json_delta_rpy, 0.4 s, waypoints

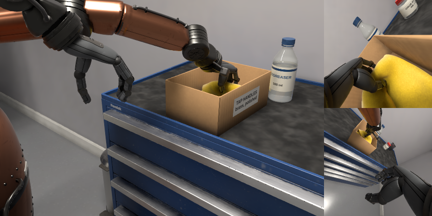R 428 -102 1082, 0 0 -100, 97 26 0, 45, tips 13 10 104, 17 68 105, 4 68 105, -10 69 102. L 746 230 939, 14 10 -99, -78 -60 -17, 17, tips 12 -25 104, 17 -62 105, 2 -47 109, -11 -46 103. Camera 502 -615 1293, 5 90 -43, 100 -6 -2

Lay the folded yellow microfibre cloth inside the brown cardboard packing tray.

{"right": {"position": {"x": -0.3, "y": 0.1, "z": 0.0}, "thumb": {"thumb_x": -0.1, "thumb_y": -0.2, "thumb_z": 0.2}, "index": {"index_x": 0.0, "index_y": 0.2, "index_z": 0.0}, "middle": {"middle_x": 0.2, "middle_y": -0.1, "middle_z": 0.1}, "ring": {"ring_x": 0.4, "ring_y": -0.3, "ring_z": -0.4}}, "left": {"position": {"x": 5.6, "y": 6.3, "z": 2.2}, "rotation": {"roll": 0.0, "pitch": -0.1, "yaw": 0.1}, "grip": 0.87, "thumb": {"thumb_x": 0.9, "thumb_y": 28.6, "thumb_z": 0.4}, "index": {"index_x": 0.0, "index_y": -18.1, "index_z": 0.3}, "middle": {"middle_x": 2.0, "middle_y": -30.6, "middle_z": -4.4}, "ring": {"ring_x": 0.4, "ring_y": -34.9, "ring_z": -1.1}}}
